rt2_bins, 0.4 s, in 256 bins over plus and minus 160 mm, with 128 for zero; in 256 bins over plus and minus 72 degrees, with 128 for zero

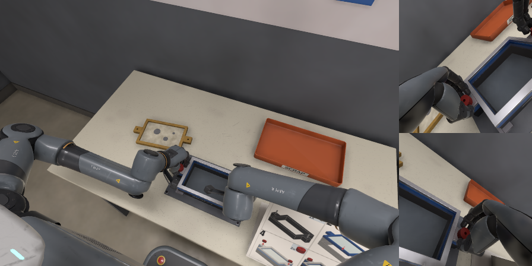R 442 -173 940, 0 0 -100, 98 -17 0, 24, tips 17 26 123, 25 66 124, 6 65 125, -13 40 67. L 444 60 940, 0 0 -100, -98 19 0, 22, tips 17 -26 123, 25 -65 125, 6 -66 125, -13 -40 66. Base. Camera 156 -164 1699, 50 24 -83, 39 -92 -3

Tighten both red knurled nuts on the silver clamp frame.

0 128 127 128 128 128 51 230 129 134 126 128 125 127 128 123 126 128 128 127 126 129 128 128 128 51 245 129 119 125 127 135 126 128 132 126 128 128 126 128 128 128
